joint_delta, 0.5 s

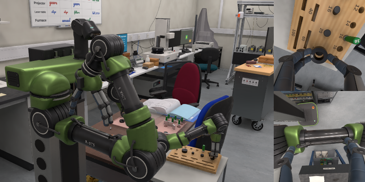R joints 2 78 132 1 110 -1, 252 -229 1261, 0 0 -100, 100 0 0, 126, tips 0 -75 146, 12 74 147, -12 74 147. L joints 32 30 89 -38 -104 -119, 520 563 804, 1 -4 -100, -30 95 -4, 39, tips 0 28 145, 12 -28 147, -12 -27 146. Torso joints 469. Base. Camera 745 -840 1586, -45 84 -29, 88 48 3

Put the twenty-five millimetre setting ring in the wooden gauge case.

L500498481501510507486t500484496i500514496m500513497 B500500500
